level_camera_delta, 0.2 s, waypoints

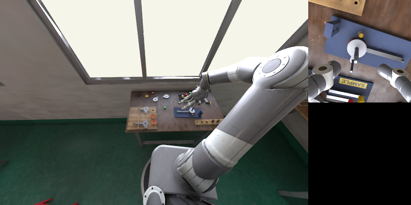R 338 698 497, 0 100 1, -97 1 -23, 59, tips 0 -42 176, 30 125 157, 0 40 178, -30 124 157. Base. Camera 1595, 0 81 59, 100 0 0

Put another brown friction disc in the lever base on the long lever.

R482496498500517500502t500500500i500499500m500501500r500499501 B500500500
